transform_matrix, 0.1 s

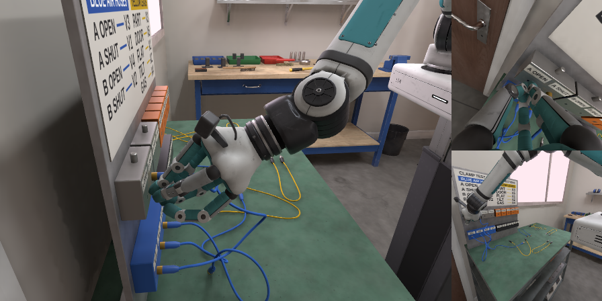R 752 445 274, 86 10 -50, -5 -96 -27, 0, tips 0 -5 148, 9 1 151, -1 7 150, -10 1 146, -23 -7 144. Base. Camera 661 797 520, 0 -90 -45, -100 -1 1
matrix: 0.507 -0.048 0.861 0.752 -0.256 -0.962 0.097 0.445 0.823 -0.269 -0.500 0.274; gripper: 0.000; thumb: 0.000 -0.005 0.148; index: 0.009 0.001 0.151; middle: -0.001 0.007 0.150; ring: -0.010 0.001 0.146; little: -0.023 -0.007 0.144
base: 0.000 0.000 0.000

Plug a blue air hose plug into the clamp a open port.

matrix: 0.506 -0.048 0.861 0.751 -0.256 -0.962 0.097 0.446 0.823 -0.270 -0.499 0.275; thumb: 0.000 -0.008 0.146; index: 0.003 -0.001 0.146; middle: 0.000 0.004 0.147; ring: -0.007 0.004 0.144; little: -0.021 -0.007 0.144
